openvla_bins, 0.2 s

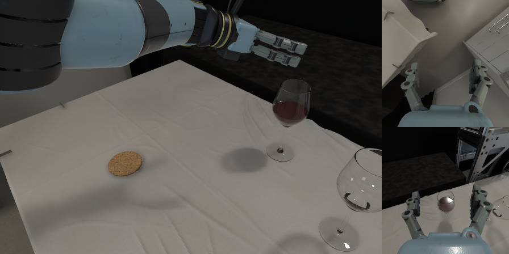R 194 -176 568, 89 4 46, 36 56 -74, 104. L -879 -180 798, 4 79 62, -100 -2 9, 104. Camera 569, -4 -78 -62

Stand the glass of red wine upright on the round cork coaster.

128 128 128 128 128 128 255 128 128 128 128 128 128 255
